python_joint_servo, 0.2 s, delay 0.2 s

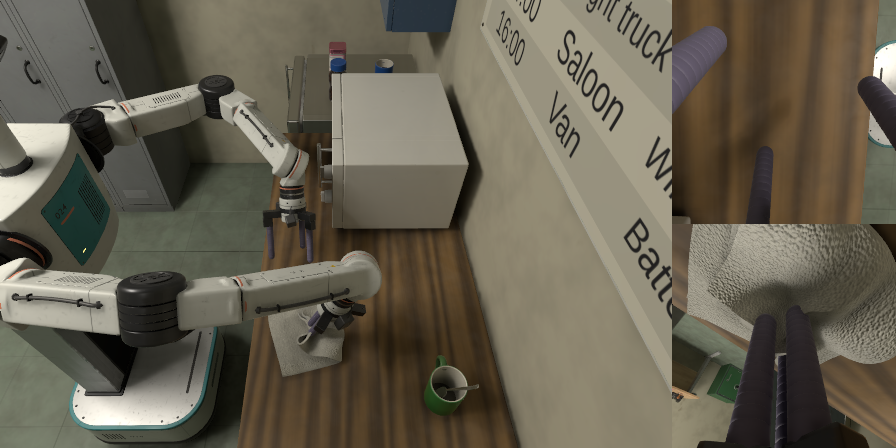R joints 105 17 49 54 96 115 73, 679 -191 900, -41 -2 -91, 91 5 -42, 11. L joints 85 40 93 97 -55 -75 -1, 622 19 930, 2 -53 -85, -97 -22 12, 110. Torso joints 704. Camera 725 -676 1842, 1 66 -75, 100 -1 0
right.servo_j([1.832, 0.292, 0.848, 0.937, 1.679, 2.003, 1.280])
right.gripper.move(0.011)
left.servo_j([1.486, 0.703, 1.627, 1.700, -0.964, -1.310, -0.023])
left.gripper.move(0.110)
torso.move(0.704)

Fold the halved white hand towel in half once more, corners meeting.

right.servo_j([1.828, 0.291, 0.845, 0.936, 1.680, 2.010, 1.274])
right.gripper.move(0.007)
